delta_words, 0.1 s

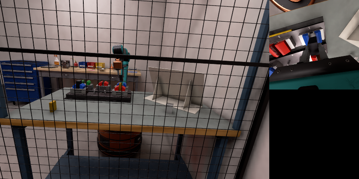R -107 181 1133, 16 98 -11, 99 -16 -1, 28. Base. Camera 346, 1 25 97, 100 -6 0

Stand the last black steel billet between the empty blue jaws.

R right 1 up 1 close 10 B500500500
